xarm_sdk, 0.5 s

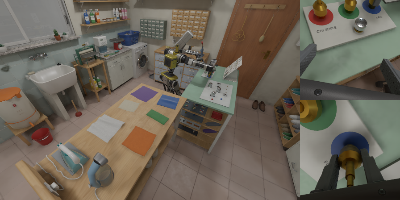R 421 -389 900, 0 0 -100, 0 -100 0, 37. L 519 -142 952, -11 -77 -63, -99 14 0, 110. Base. Camera -1332 -1322 1797, 44 64 -63, 83 -56 1
right.set_servo_cartesian([420.8, -389.4, 900.5, -180.0, 0.0, -0.1])
right.set_gripper_position(283)
left.set_servo_cartesian([519.0, -141.8, 952.1, -180.0, -51.0, -98.3])
left.set_gripper_position(850)
base.move(0.0, 0.0, 0.0)

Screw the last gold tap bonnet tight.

right.set_servo_cartesian([421.6, -388.7, 898.4, -180.0, 0.0, -57.1])
right.set_gripper_position(251)
left.set_servo_cartesian([519.2, -141.8, 951.7, -179.9, -51.0, -98.4])
base.move(-0.1, 0.0, 0.0)
